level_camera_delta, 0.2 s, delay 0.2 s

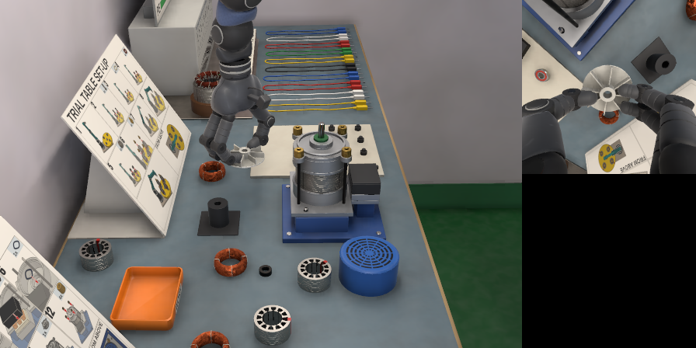R -58 632 1090, 2 100 -1, -75 1 -66, 32, tips 0 -29 159, 15 22 160, -15 29 160. Base. Camera 727, -2 53 85, 100 3 0

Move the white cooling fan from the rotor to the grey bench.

R478571513501525501485t500521487i500481490m500481491 B500500500
